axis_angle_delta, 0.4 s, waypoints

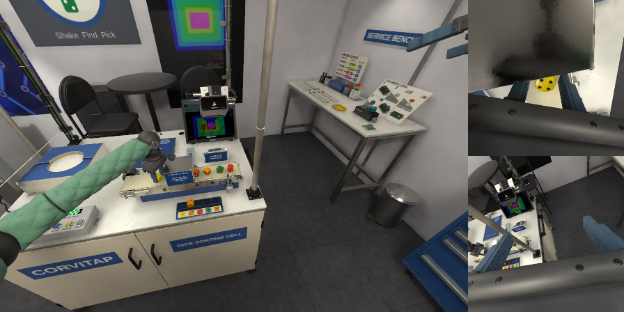R 507 -540 1544, 87 5 -49, -2 -99 -14, 110. L 828 214 988, 3 6 -100, -89 46 0, 42. Base. Camera 146 -20 1603, 77 -15 -62, -19 -98 0

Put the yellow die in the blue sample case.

right position: 0.0 0.0 0.0; rotation: -0.67 -0.73 0.12 0.1
left position: 0.1 0.0 0.1; rotation: -0.61 -0.74 -0.28 0.1; gripper: 1.9
base: 0.0 -0.1 0.0
